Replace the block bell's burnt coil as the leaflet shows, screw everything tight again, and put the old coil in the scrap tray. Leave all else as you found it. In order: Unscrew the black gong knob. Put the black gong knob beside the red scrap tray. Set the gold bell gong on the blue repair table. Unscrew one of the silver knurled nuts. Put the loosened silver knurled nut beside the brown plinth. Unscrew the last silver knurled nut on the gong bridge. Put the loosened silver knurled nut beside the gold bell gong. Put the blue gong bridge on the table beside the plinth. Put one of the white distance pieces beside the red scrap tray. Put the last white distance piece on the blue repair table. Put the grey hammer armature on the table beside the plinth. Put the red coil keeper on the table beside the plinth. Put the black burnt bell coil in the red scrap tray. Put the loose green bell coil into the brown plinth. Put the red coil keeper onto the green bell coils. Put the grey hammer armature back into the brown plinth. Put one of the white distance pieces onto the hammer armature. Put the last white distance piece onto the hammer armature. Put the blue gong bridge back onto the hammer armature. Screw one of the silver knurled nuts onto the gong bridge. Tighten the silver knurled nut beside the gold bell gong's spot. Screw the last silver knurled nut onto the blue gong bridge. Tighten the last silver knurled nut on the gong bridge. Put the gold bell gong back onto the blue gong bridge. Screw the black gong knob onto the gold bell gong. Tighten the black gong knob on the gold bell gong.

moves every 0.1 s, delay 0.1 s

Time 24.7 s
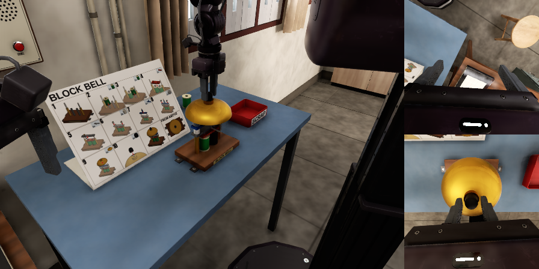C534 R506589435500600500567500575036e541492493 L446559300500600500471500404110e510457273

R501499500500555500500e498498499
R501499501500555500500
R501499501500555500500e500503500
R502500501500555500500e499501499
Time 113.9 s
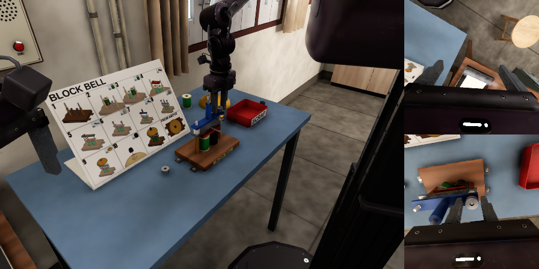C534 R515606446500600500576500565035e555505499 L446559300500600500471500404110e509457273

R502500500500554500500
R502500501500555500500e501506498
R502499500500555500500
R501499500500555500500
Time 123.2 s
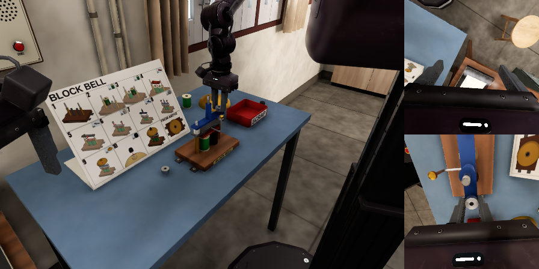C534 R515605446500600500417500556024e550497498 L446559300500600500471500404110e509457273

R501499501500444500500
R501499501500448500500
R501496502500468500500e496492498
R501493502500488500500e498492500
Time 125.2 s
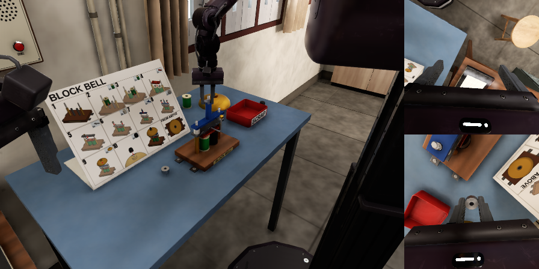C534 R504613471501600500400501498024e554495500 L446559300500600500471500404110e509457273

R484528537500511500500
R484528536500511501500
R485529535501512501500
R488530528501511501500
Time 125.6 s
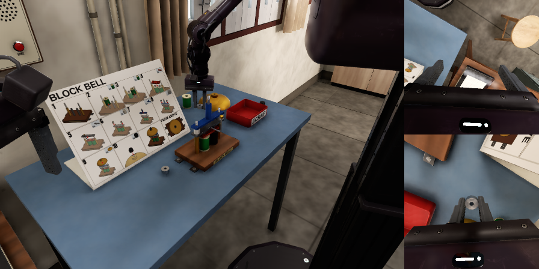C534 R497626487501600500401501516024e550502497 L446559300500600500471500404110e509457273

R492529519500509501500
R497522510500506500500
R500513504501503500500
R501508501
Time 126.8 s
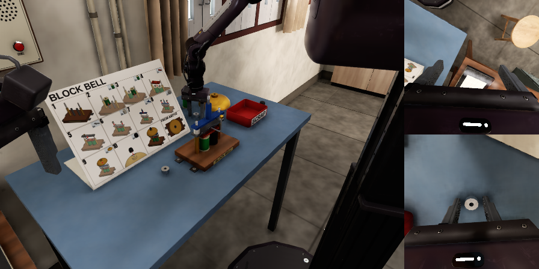C534 R493640495500600500404500528043e544514490 L446559300500600500471500404110e509457273

hold
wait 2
R501499499
hold
hold
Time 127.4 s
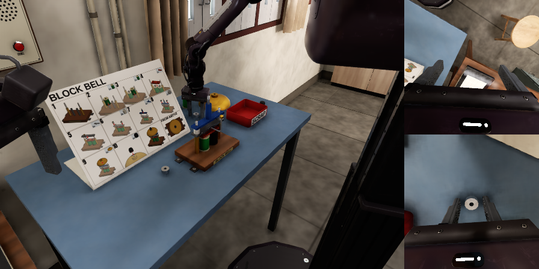C534 R493640495500600500404500528043e544514490 L446559300500600500471500404110e509457273

hold
R500486500
R500472500500501500494
R500465500500503500500
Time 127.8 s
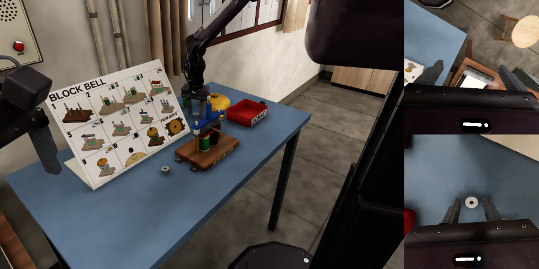C534 R493636495500600500404500528043e544512491 L446559300500600500471500404110e510457273

R501464498500507500500e505478509
R503461489500515500504
R506458478500523500500
R508458468500527500500
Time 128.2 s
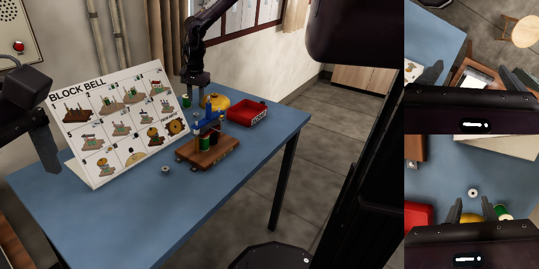C534 R493619491500600500410500544037e549502497 L446559300500600500471500404110e509457273

R509459462500528500500
R510461460499528499500
R510462462499527499500
R509462462500527499500
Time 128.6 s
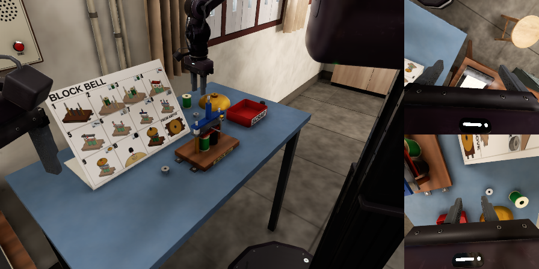C534 R497602475500600500436500577037e556496501 L446559300500600500471500404110e509457273

R509462460500527500500
R509463460500527500500e491489497
R509463458500528499500e484480493 Le497500503
R510465456499531499500e479473489
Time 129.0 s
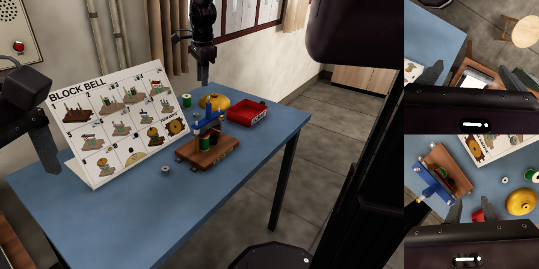C534 R501585458499600500473500596037e556492501 L446559300500600500471500404110e509457273

R511472456499535500500e477469486
R511487461500539500500e474474482
R509505468500541499500e474493483
R507527478499539499500e479516488
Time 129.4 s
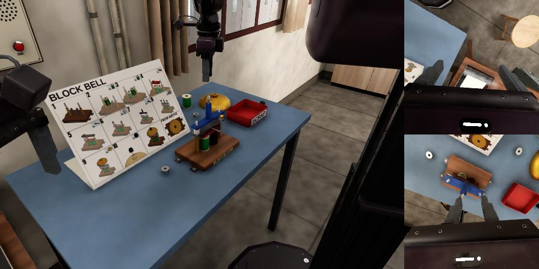C534 R505576439499600501527499596037e546480496 L446559300500600500471500404110e509456273

R505540488499534500500e484527491
R503537496500522500500
R501526500500510500500
R501512501e499512500
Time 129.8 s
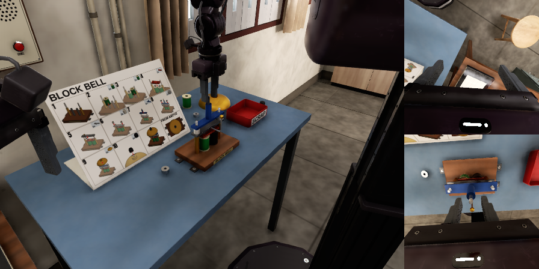C534 R506591434501600500564499577037e539488491 L446559300500600500471500404110e509457273

R502503501
R501500501500500501500
hold
hold
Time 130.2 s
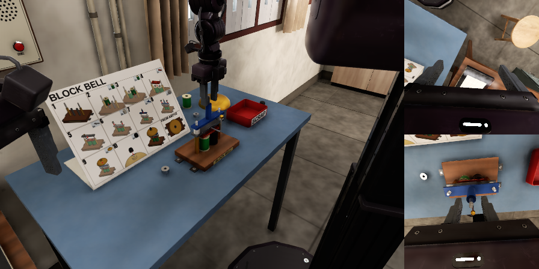C534 R506593434500600500565500576037e539491492 L446559300500600500471500404110e510457273

hold
hold
hold
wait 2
R502507501
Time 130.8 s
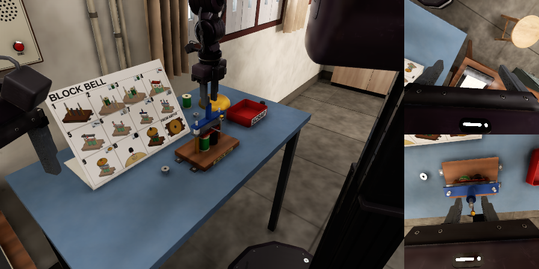C534 R506593435500600500565500576037e539491492 L446559300500600500471500404110e509457273

R501515502
R501518501
R501517501
R501513500
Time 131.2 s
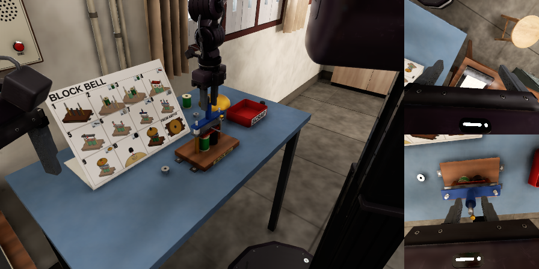C534 R506598435500600500565500576037e539494491 L446559300500600500471500404110e509457273

R501509500
R501504500
hold
hold
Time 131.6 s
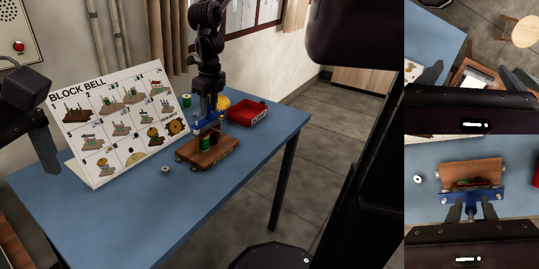C534 R506603435500600500565500576037e538497490 L446559300500600500471500404110e509457273

R502500501500500500473
hold
hold
hold
hold
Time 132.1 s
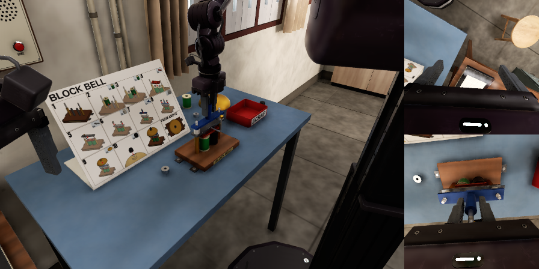C534 R506603435500600500565500576022e538497490 L446559300500600500471500404110e509457273

hold
R501495501
R501488501
R501482500
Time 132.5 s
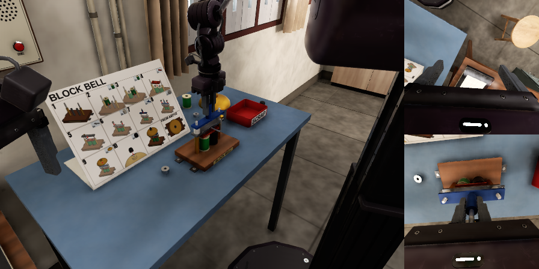C534 R505602435500600500565500576020e538497490 L446559300500600500471500404110e509457273

R501481500
R500484500
hold
hold
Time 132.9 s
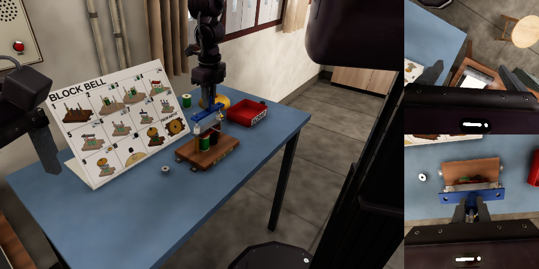C534 R505595435500600500565500576020e539493491 L446559300500600500471500404110e510457273

hold
hold
R502483498
R502468493e500483499
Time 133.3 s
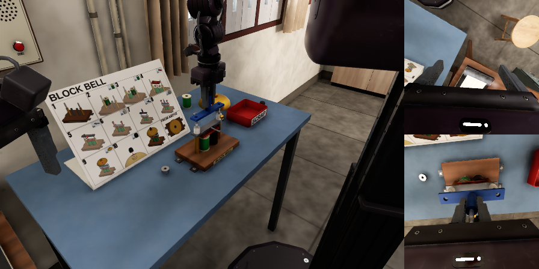C534 R505595435500600500565499576020e539493491 L446559300500600500471500404110e509457273

R503466483e492483494 Le496497503
R505475473e484491486
R506490464e476497478
R506502458e470493471
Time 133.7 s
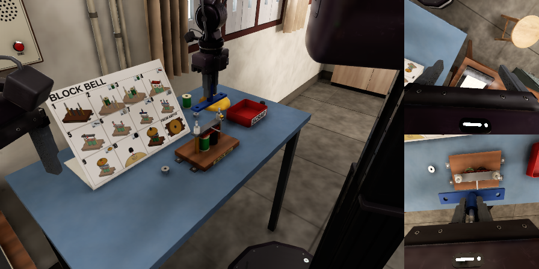C534 R506583425500600500565500576020e536487489 L446559300500600500471500404110e509457273

R507511460e471498469
R507517464e476511471
R508526466e478519470
R507532468
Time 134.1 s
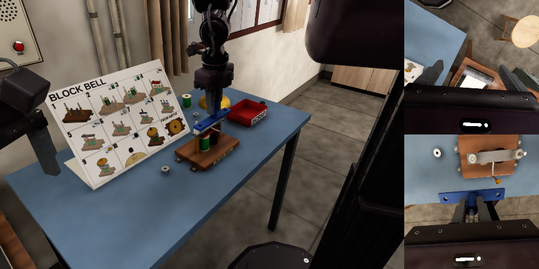C534 R509589408500600501565499576020e524489475 L446559300500600500471500404110e509456273

R506540473e487534472
R506546479e494540479
R505550488e498536481
R503551494e501532484
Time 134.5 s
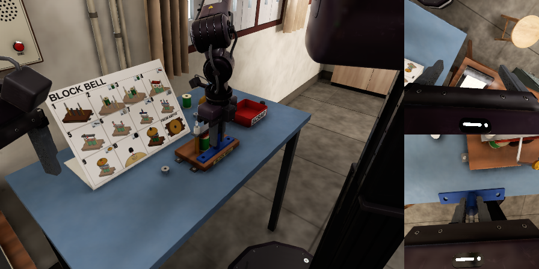C534 R511609397501600500565499576020e518503462 L446559300500600500471500404110e509456273

R502548498e503528487
R502542501e504524489
R501529501e503516492
R501517501e502510495
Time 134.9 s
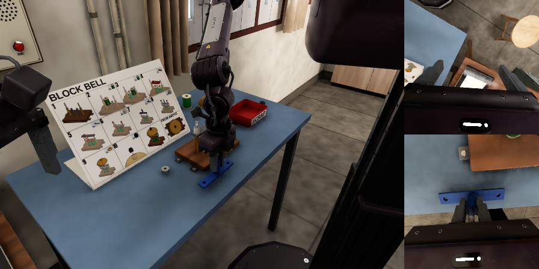C534 R511629395500600500565499576020e519516456 L446559300500600500471500404110e509456273

R501510500e501506496
R501508501500500500517e501505497
R501504501e500502498
hold
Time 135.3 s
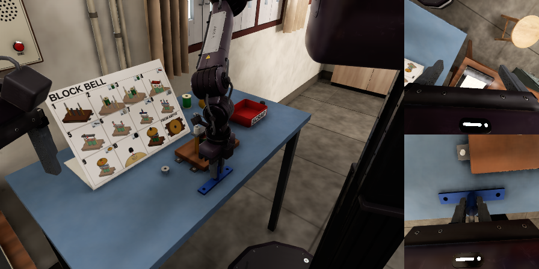C534 R511634395500600500565500576020e519519454 L446559300500600500471500404110e509456273

hold
hold
hold
hold
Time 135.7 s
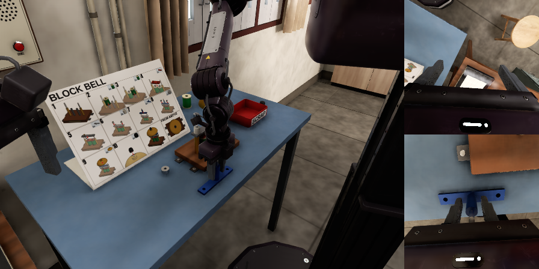C534 R511634395500600500565500576037e519519454 L446559300500600500471500404110e509456273

hold
R501486501
R500473501
R500467501
R500467502
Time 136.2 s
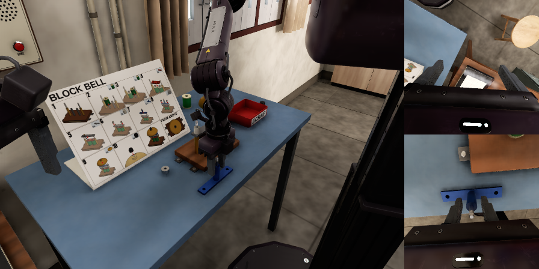C534 R511628396500600500565500576037e519516456 L446559300500600500471500404110e509456273

R495467512
R489467524
R483471535e507472528
R479476542e510473528
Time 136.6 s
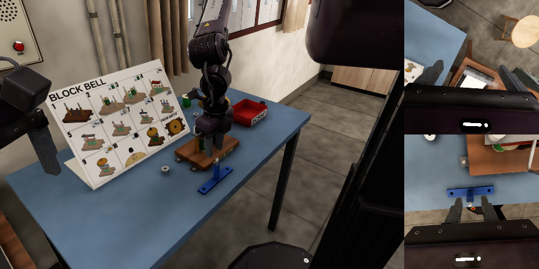C534 R508614401500600500565500576037e519507464 L446559300500600500471500404110e509456273

R478479543
R480481539
R485491530
R490503521
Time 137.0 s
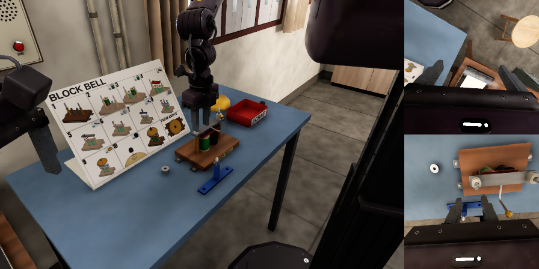C534 R498604419500600500565500576037e525496476 L446559300500600500471500404110e509456273

R496513511
R500517503
R502512501
hold
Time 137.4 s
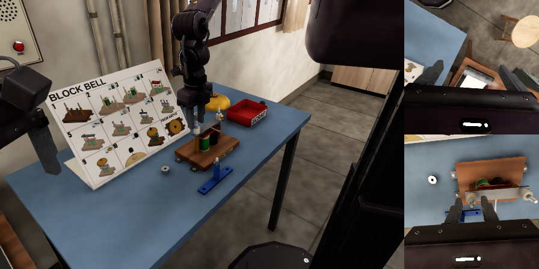C534 R495609424501600500565499576037e526498477 L446559300500600500471500404110e509456273

hold
R502499500
hold
hold
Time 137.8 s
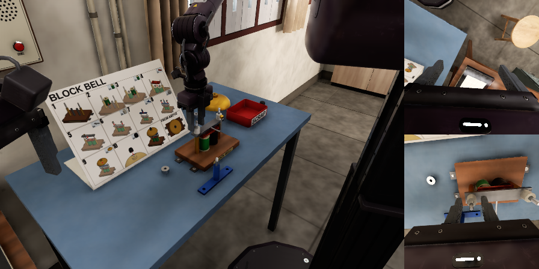C534 R496610424500600500565500576037e526499477 L446559300500600500471500404110e509456273

R501504500
R502508500
R503508500
R502506501
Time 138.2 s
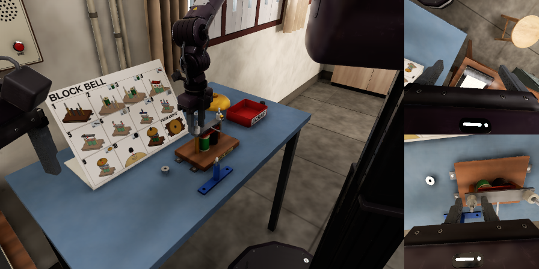C534 R496612424500600500565499576037e526500477 L446559300500600500471500404110e509456273

R501503501
hold
hold
R502499501500500500473
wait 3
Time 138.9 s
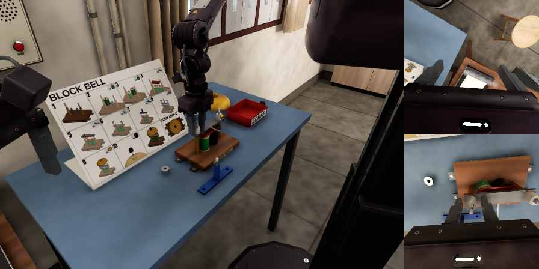C534 R496613424500600500565499576037e526501477 L446559300500600500471500404110e509456273

R501500500
hold
hold
hold
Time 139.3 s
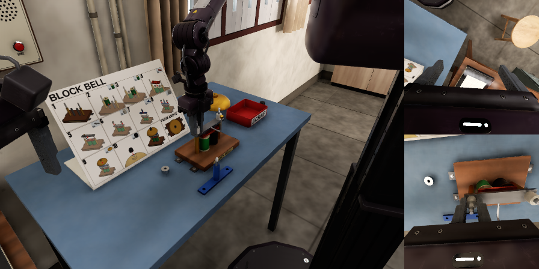C534 R496613424500600500565499576019e526501476 L446559300500600500471500404110e509456273

R501495501
R501488501
R501482501
R502479500e501486504
R502479500e500486502
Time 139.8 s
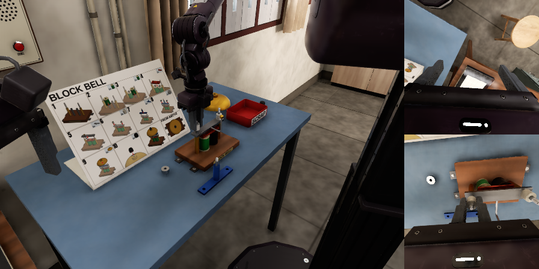C534 R496609424500600500565499576019e526499478 L446559300500600500471500404110e509456273

R502481501e502489504
R501487501e501493502
R501494500
hold
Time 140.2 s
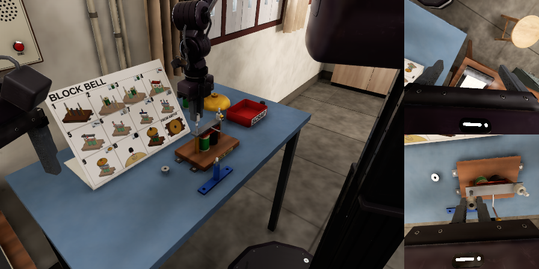C534 R496601424500600500565500576019e527494479 L446559300500600500471500404110e509456273

hold
R501500501
R503494503
R507484508
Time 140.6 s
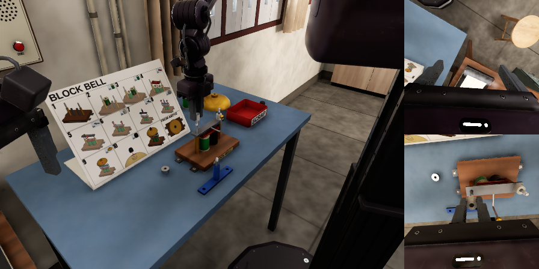C534 R496601424501600500565499576019e527493479 L446559300500600500471500404110e509456273

R515483517
R524491528
R531498537
R535501541e541494531
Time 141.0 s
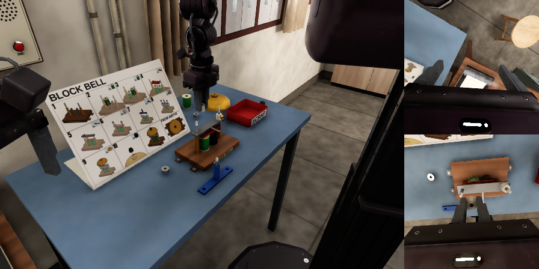C534 R501595431500600500565499576019e534490487 L446559300500600500471500404110e509456273

R536504542e544496528
R535506540500500500500e548505527
R535511538e552513524
R532518536e549515518
